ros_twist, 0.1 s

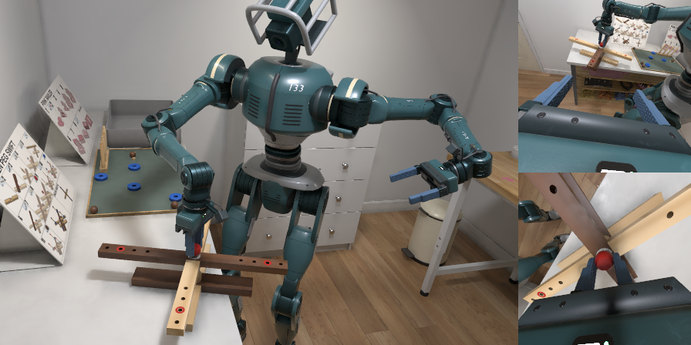R 522 -23 129, 0 0 -100, 100 3 0, 31. L 208 426 302, 49 -79 -37, -85 -53 0, 110. Base. Camera 1284 442 796, -83 -34 -44, -42 90 10

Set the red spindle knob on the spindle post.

right_twist: {linear: {x: 0.000, y: 0.000, z: 0.000}, angular: {x: -0.01, y: 0.00, z: -1.97}}
right_gripper: {position: 0.000}
left_twist: {linear: {x: 0.000, y: 0.000, z: 0.000}, angular: {x: 0.00, y: 0.00, z: 0.00}}
left_gripper: {position: 0.110}
cmd_vel: {linear: {x: 0.000, y: 0.000}, angular: {z: 0.00}}
